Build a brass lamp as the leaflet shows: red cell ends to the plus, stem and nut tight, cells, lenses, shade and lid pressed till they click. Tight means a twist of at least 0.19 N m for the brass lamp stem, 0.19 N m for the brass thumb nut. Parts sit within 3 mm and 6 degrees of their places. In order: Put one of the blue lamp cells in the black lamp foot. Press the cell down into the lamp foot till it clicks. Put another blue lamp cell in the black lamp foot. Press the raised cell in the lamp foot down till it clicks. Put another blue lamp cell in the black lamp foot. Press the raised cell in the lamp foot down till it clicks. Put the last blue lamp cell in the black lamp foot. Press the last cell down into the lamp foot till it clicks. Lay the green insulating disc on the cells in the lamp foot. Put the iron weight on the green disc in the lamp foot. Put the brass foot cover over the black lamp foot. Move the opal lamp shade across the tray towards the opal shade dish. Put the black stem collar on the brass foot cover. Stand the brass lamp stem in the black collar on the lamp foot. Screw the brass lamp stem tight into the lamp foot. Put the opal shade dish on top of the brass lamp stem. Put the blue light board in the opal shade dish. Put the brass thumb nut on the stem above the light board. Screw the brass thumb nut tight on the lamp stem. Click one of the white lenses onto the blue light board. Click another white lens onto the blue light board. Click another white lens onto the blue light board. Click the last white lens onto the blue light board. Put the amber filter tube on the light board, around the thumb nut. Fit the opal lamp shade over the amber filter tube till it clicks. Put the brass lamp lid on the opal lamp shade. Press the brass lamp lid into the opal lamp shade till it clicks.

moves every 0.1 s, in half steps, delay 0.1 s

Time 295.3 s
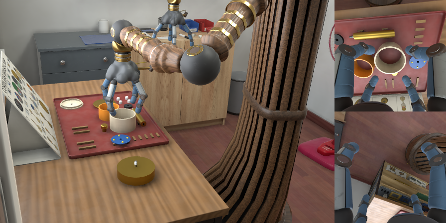C525 R515630755500600500509500400196t500390679i609500679m500609679r391500679e586502804 L467646576500600500588500452109t500565678i565500679m500436678r436500678e529577493

L502498498
hold
L502498496
hold
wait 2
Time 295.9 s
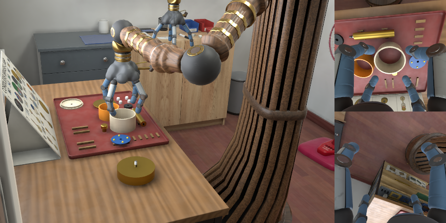C525 R515630755500600500509500400196t500390679i609500679m500609679r391500679e586502804 L467646576500600500588500452109t500565678i565500679m500436678r436500678e529577492

L500520498
L498542498
L498546498
L500538498
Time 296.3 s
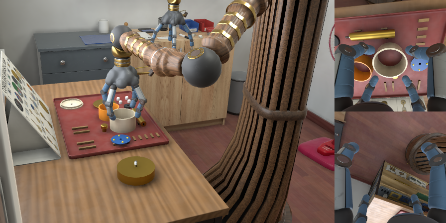C525 R515630755500600500509500400196t500390679i609500679m500609679r391500679e586502804 L466652576500600500588500452109t500565678i565500679m500436678r436500678e530579493

L502522498
hold
hold
Lt500498500i497500500m500502500r502500500
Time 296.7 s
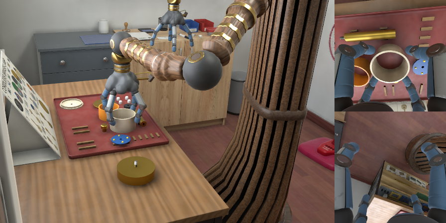C525 R515630755500600500509500400196t500390679i609500679m500609679r391500679e586502804 L466656576500600500588500452109t500565678i565500679m500436678r436500678e531581494

L502500498t500492500i492500500m500508500r508500500
Lt500488500i488500500m500512500r512500500
Lt500489500i489500500m500511500r511500500
Lt500499500i496500500m500503500r503500500
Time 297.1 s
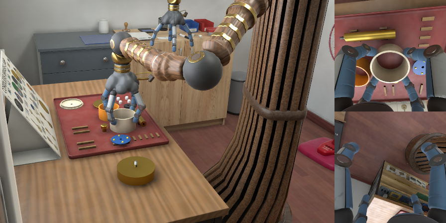C525 R515630755500600500509500400196t500390679i609500679m500609679r391500679e586502804 L466656576500600500588500452095t500557679i558500679m500442679r443500679e531581494

Lt500496499i491500498m500509498r508500498
Lt500491497i485500496m501515496r514500496
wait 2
Lt500492498
L502498498
L502496498
L502490498
L502472498
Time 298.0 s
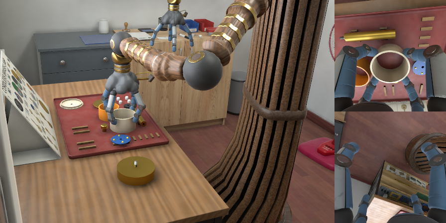C525 R515630755500600500509500400196t500390679i609500679m500609679r391500679e586502804 L466656576500600500588500452093t500556678i557500679m500444679r444500678e531581494

L498452500e486478494
L484434506e470468500
L466426512e456464510
L442440522500500500500e440468528
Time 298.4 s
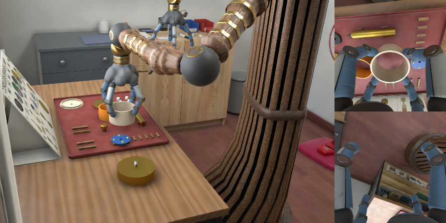C525 R515630755500600500509500400196t500390679i609500679m500609679r391500679e586502804 L465646577500600500588500452093t500556678i557500679m500444679r444500678e528577493

L422462530e430474542
L412482536e428480552
L408492536e430482558
L408500534e436484560
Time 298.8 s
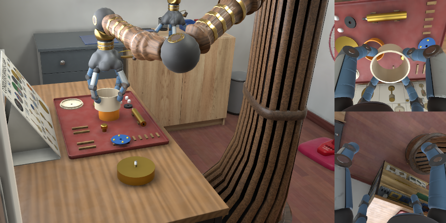C525 R515630755500600500509500400196t500390679i609500679m500609679r391500679e586502804 L448637583501600500588499452093t500556678i557500679m500444679r444500678e513571501

L410506534e442488562
L414522532e448494564
L424540528e458504564
L446560520e476516552
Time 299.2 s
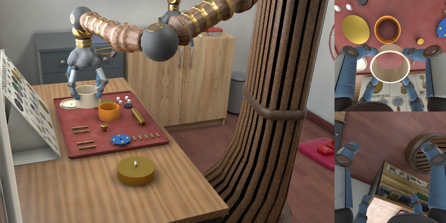C525 R515630755500600500509500400196t500390679i609500679m500609679r391500679e586502804 L428640591501600500588499452093t500556678i557500679m500444679r444500678e499568515

L472570510e492526536
L490560500e502526520
L500542496e504520510
L504522496
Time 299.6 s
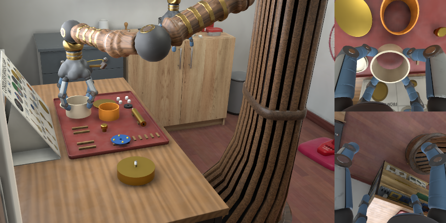C525 R515630755500600500509500400196t500390679i609500679m500609679r391500679e586502804 L419653594501600500588499452093t500556678i557500679m500444679r444500678e496572524

hold
hold
Lt500494499i490499498m500510498r509500498
Lt500498499i496500499m500503499r503500499
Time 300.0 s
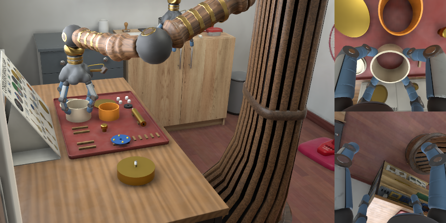C525 R515630755500600500509500400196t500390679i609500679m500609679r391500679e586502804 L419656594500600500588500452093t500556678i557500679m500444679r444500678e497573524

Lt500501500i501500500m500499500r499500500
Lt500501500i501500500m500499500r499500500
Lt500502500i502500500m500498500r499500500
Lt500502500i502500500m500498500r498500500
Lt500505500i506500500m500495500r494500500
Lt500506500i507500500m500494500r493500500
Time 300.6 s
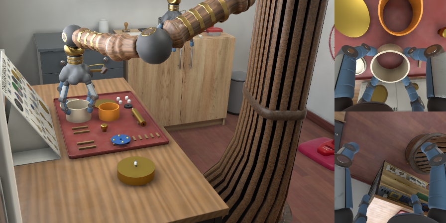C525 R515630755500600500509500400196t500390679i609500679m500609679r391500679e586502804 L419656594500600500588500452099t500559679i559500679m500441679r441500679e497573524

Lt500505500
Lm500497500
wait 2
L502496498
L504476500
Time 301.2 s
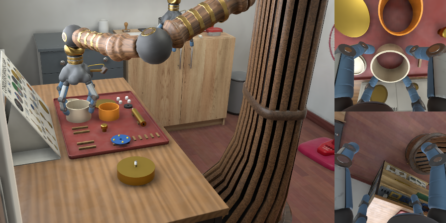C525 R515630755500600500509500400196t500390679i609500679m500609679r391500679e586502804 L419656594500600500588500452111t500565679i566500679m500435679r435500679e497573524

L508456502500502500500
L518454508500514500500
L528462514500526500500
L534472518500532500500e496482492
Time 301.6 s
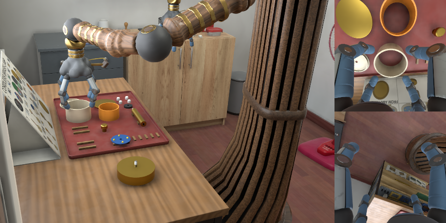C525 R515630755500600500509500400196t500390679i609500679m500609679r391500679e586502804 L421649595500600500586500448111t500565679i566500679m500435679r435500679e497571522

L534480518500532500500e496484494
L522488512500520498500
hold
hold
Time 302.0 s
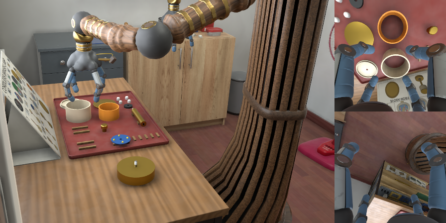C525 R515630755500600500509500400196t500390679i609500679m500609679r391500679e586502804 L427644599499600500573500432111t500565679i566500679m500435679r435500679e496568520

L502500496500500500500
Lt500501500m500499500r499500500
L502498498t500507502i511500501m500493502r487500502
Lt500519503i534500501m500479503r462500501
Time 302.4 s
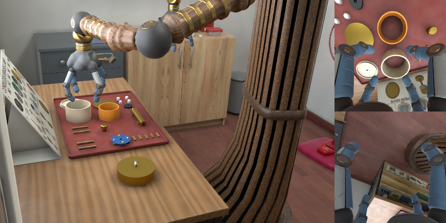C525 R515630755500600500509500400196t500390679i609500679m500609679r391500679e586502804 L427644599500600500573500431111t500565679i566500679m500435679r435500679e496568520

Lt500530502i564500488m500466501r442500492
Lt500534498i557500485m500465498r447500486
Lt500521498i538500483m500476497r464500483
Lt500511498i519500487r482500489
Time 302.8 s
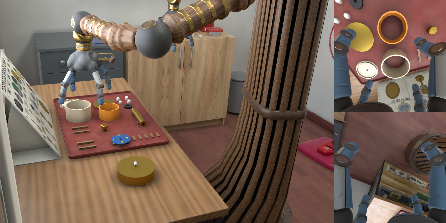C525 R515630755500600500509500400196t500390679i609500679m500609679r391500679e586502804 L427644599500600500573500432176t500597681i625500672m500402681r378500674e496568520

Lt500506499i510500491r486500489
Lt500505499i509500492
Lt500501500i505500496r494500495
L506498500500504500500t500495500i505500495m500503500
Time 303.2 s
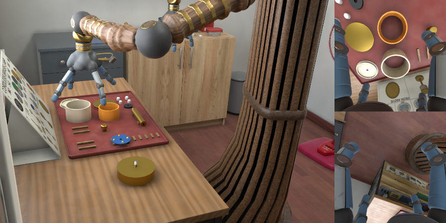C525 R515630755500600500509500400196t500390679i609500679m500609679r391500679e586502804 L427644599500600500573500432195t500611679i641500662m500391679r357500660e496568520

L522498512500518500500t500489500m500508500
L542496524500534500500t500488500i502500498m500511500
L560496534500548500500t500490500m500511500
L568496540500556500500t500493500m500511500e498492496
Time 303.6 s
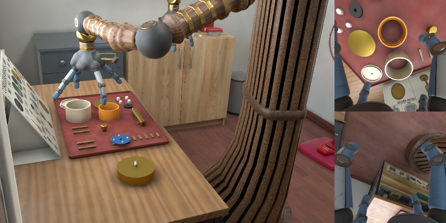C525 R515630755500600500509500400196t500390679i609500679m500609679r391500679e586502804 L432644602500600500563500422182t500600679i645500658m500399679r354500657e497568520

L572496542500558500500t500495500m500511500e494488500
L572496542500558498500t500495500m500511500e492488504
L572498544502558498500t500494500m500511500e490488508
L570500544502560498500t500493500m500511500e490492512
